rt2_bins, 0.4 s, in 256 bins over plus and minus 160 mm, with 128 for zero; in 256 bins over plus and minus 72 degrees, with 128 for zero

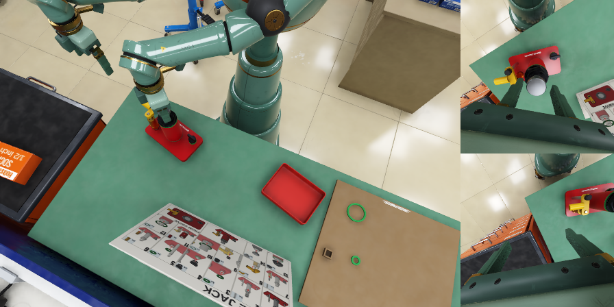R 460 -304 250, 0 0 -100, 0 100 0, 110. L 449 -67 194, 0 0 -100, 50 87 0, 55. Base. Camera 660 321 853, -30 -21 -93, -58 81 1

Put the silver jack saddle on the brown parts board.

0 128 128 128 128 128 128 0 127 128 123 128 128 128 127 128 128 128
